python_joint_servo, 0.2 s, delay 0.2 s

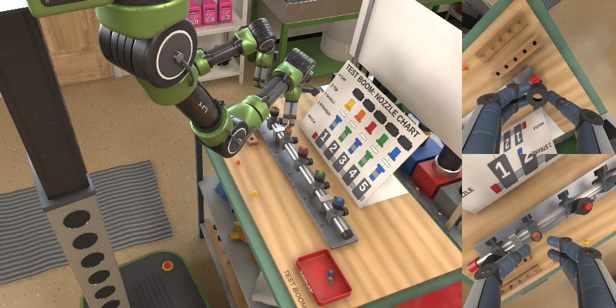R joints -23 25 76 17 -75 146, 596 15 1027, -9 -13 -99, -56 -82 16, 25, tips 0 -21 145, 12 21 147, -12 20 146. L joints -6 17 90 -28 -77 -135, 620 213 1045, 1 0 -100, 77 63 1, 23, tips 0 20 144, 12 -20 146, -12 -20 146. Torso joints 816. Base. Camera -94 -806 1904, 36 61 -70, 88 -48 3
right.servo_j([-0.396, 0.435, 1.323, 0.297, -1.303, 2.554])
right.gripper.move(0.025)
right.move_thumb(0.000, -0.021, 0.145)
right.move_index(0.012, 0.021, 0.147)
right.move_middle(-0.012, 0.020, 0.146)
left.servo_j([-0.111, 0.292, 1.563, -0.495, -1.345, -2.361])
left.gripper.move(0.023)
left.move_thumb(0.000, 0.020, 0.144)
left.move_index(0.012, -0.020, 0.146)
left.move_middle(-0.012, -0.020, 0.146)
torso.move(0.816)
base.move(0.000, 0.000, 0.000)

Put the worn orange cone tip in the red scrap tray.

right.servo_j([-0.396, 0.430, 1.297, 0.298, -1.271, 2.534])
right.gripper.move(0.016)
right.move_thumb(0.000, -0.016, 0.145)
right.move_index(0.012, 0.016, 0.147)
right.move_middle(-0.012, 0.016, 0.146)
left.gripper.move(0.008)
left.move_thumb(0.000, -0.003, 0.134)
left.move_index(0.012, 0.001, 0.138)
left.move_middle(-0.012, 0.000, 0.138)
